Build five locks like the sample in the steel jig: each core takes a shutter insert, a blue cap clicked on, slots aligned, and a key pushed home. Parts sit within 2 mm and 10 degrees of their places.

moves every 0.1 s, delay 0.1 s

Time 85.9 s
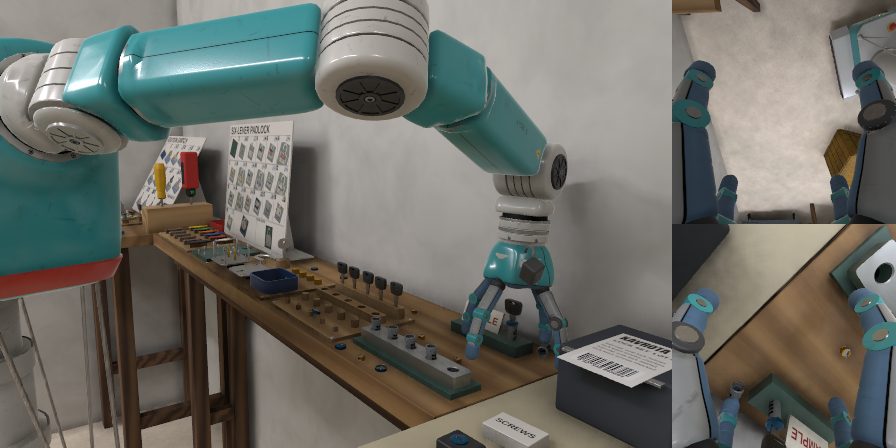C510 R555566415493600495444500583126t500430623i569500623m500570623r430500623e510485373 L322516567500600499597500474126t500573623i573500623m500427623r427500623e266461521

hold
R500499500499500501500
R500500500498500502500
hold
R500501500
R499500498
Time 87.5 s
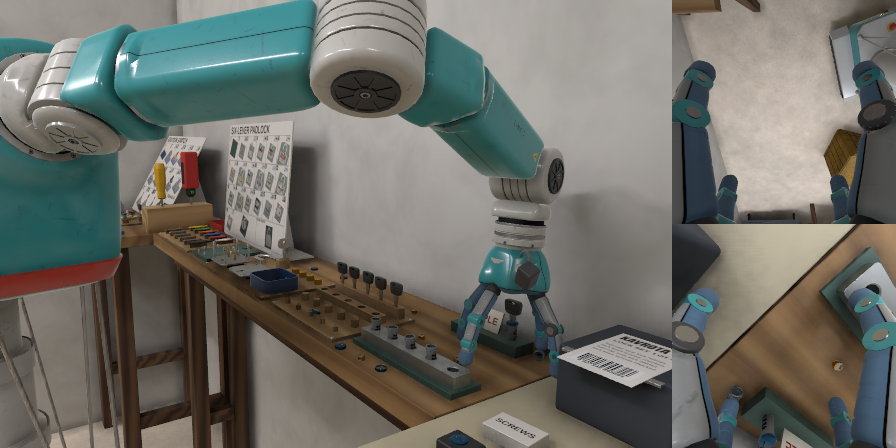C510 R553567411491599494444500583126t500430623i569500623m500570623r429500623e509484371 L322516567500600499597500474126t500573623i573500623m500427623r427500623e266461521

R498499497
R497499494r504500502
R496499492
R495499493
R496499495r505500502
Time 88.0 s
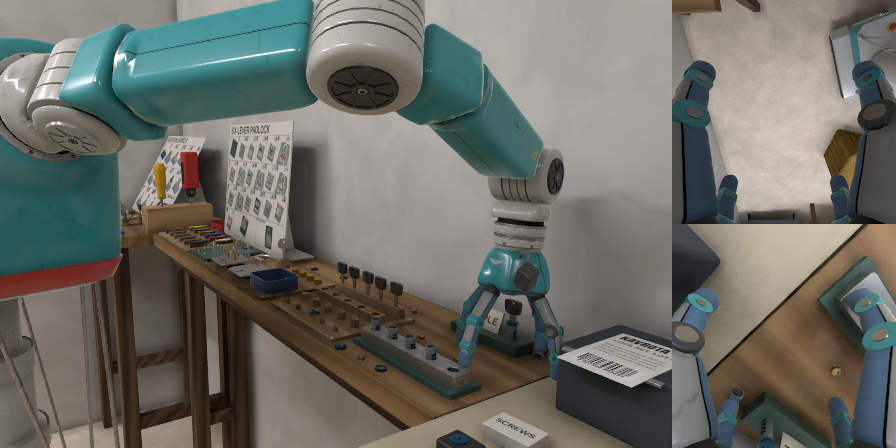C510 R552567409491599494444500583126t500430623i569500623m500570623r429500623e508483369 L322516567500600499597500474126t500573623i573500623m500427623r427500623e266461521

R497499496
R498497497
R499495498r505500501
R500490500
R500487501r500500499
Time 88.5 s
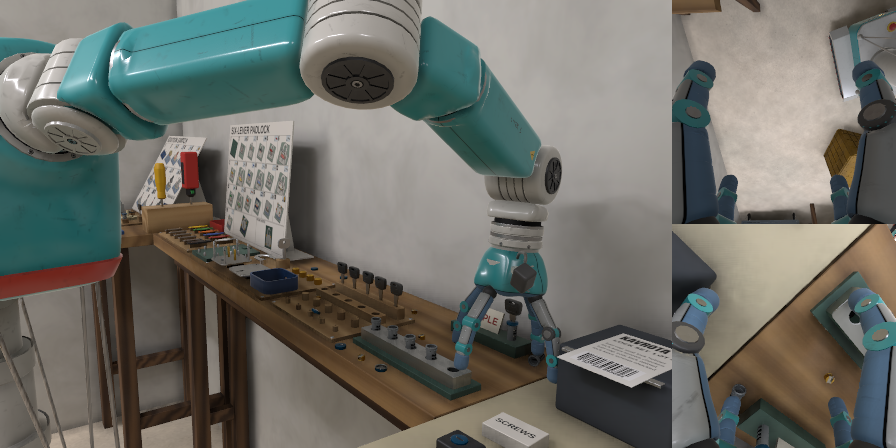C510 R551566408491599493444500583126t500430623i569500623m500570623r433500624e507482368 L322516567500600499597500474126t500573623i573500623m500427623r427500623e266461521

R500490500r497500499
Rr496500499
hold
R500498500
R499499500
R498503500500501500500
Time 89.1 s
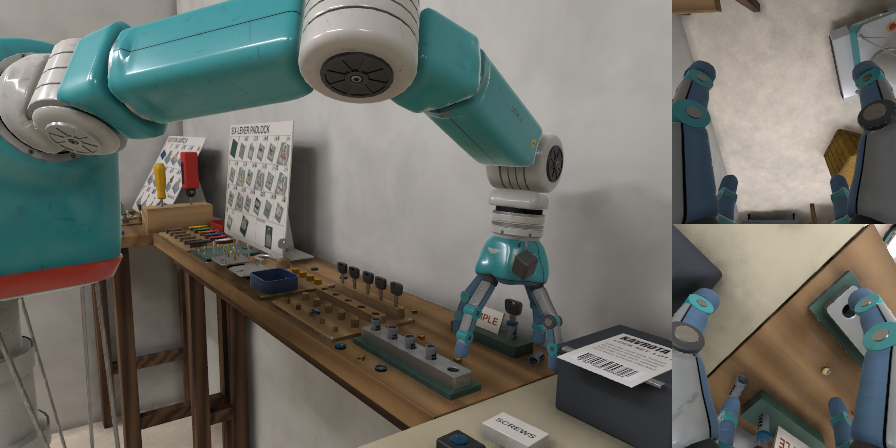C510 R551563408491599493444500583125t500431623i569500623m500570623r431500623e507481367 L322516567500600499597500474126t500573623i573500623m500427623r427500623e266461521

R497507499500502500500e500499501
R497508499500503500500e501500502
R498505501e501501502
R499503501500501500500
R499500500
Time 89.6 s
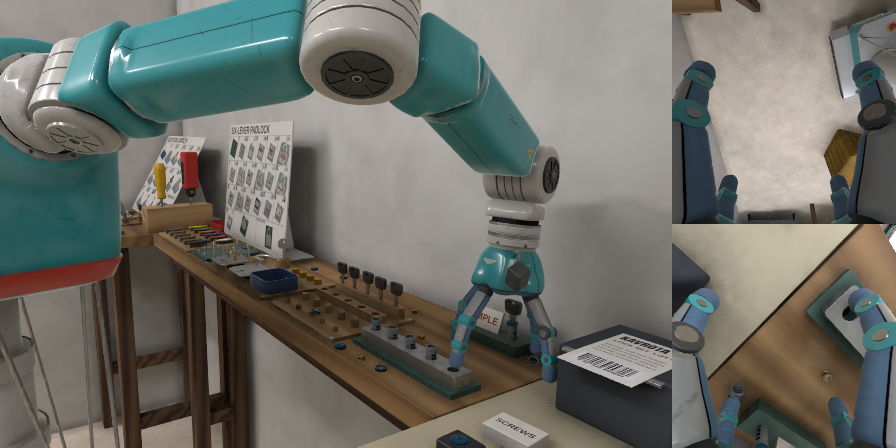C510 R550567408491599494446500584125t500431623i569500623m500570623r430500623e507482368 L322516567500600499597500474126t500573623i573500623m500427623r427500623e266460521

R498499498
R497499496
R496499495500501501500
R495499495500502501500
R495499495500503500500r503500501
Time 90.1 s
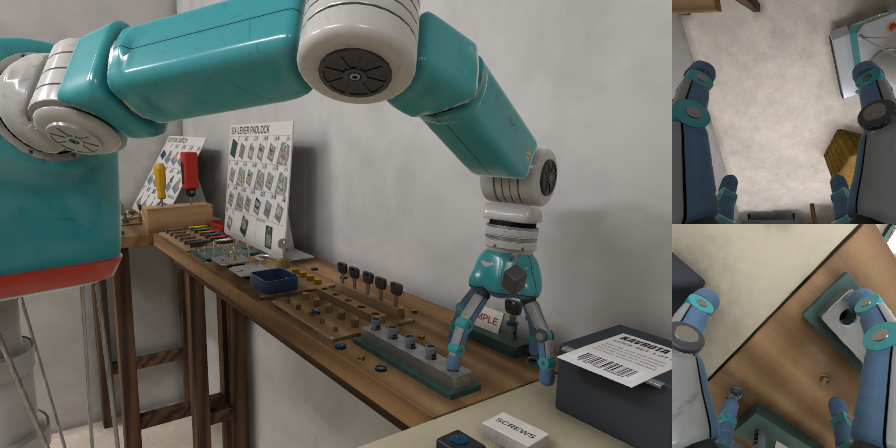C510 R549567407490599494447500585125t500431623i569500623m500570623r428500623e507481367 L322516567500600499597500474126t500573623i573500623m500427623r427500623e266460521

R494499495500503500500
R494499495r504500501
R495499495500502500500
R497498497
R498495498r503500501
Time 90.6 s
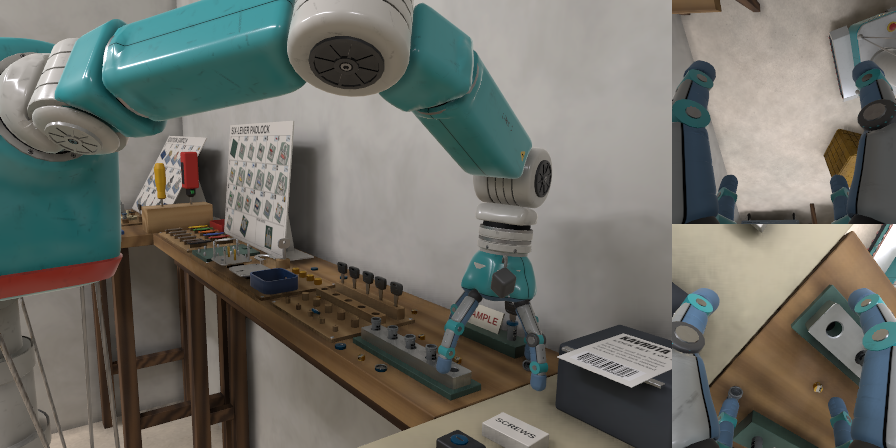C510 R546567405491599495451500587126t500430623i569500623m500570623r430500623e505480364 L322516567500600499597500474126t500573623i573500623m500427623r427500623e266461521

R500490500
R501486501r500500501
R501489501r499500500
hold
hold
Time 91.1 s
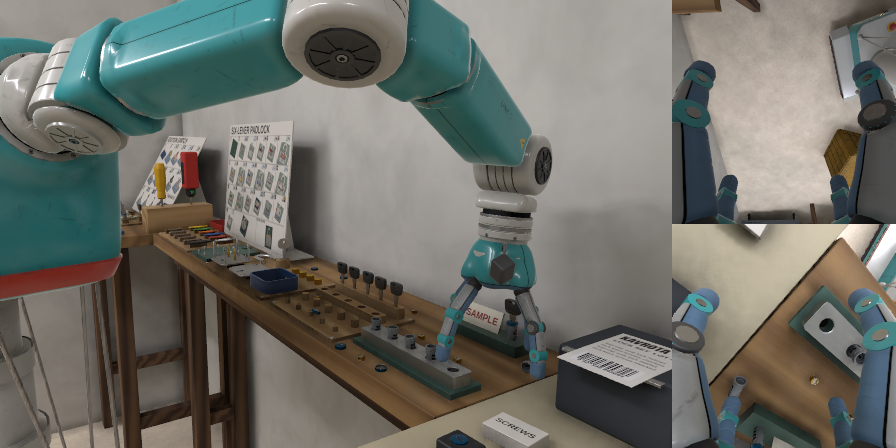C510 R546563405490599495451500587126t500430623i569500623m500570623r431500624e504478363 L322516567500600499597500474126t500573623i573500623m500427623r427500623e266460521

hold
R500496500500501500500t500506500i495500500m500495500r504500499
R500491500500502500500
R501483500501505500500i495500500m500495500r504500500
R501474501503509500500t500503500i495500500m500496500r505500500
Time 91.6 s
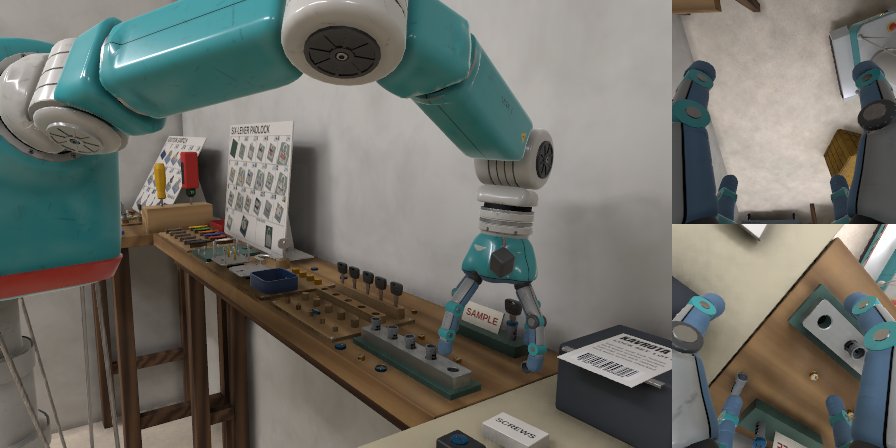C510 R547559405490599496456499590114t500436623i564500623m500564623r435500623e504477363 L322516567500600499597500474126t500573623i573500623m500427623r427500623e266461521

R501466500504513501500t500502500i495500500m500495500r505500500
R504462501504516501500t500502500i495500500r505500500
R512469504504517501500t500502500i495500500m500496500r505500500
R520482508504517502500t500503500i495500500m500495500r505500500
R524502510504516502500t500503500i495500500m500495500r505500500
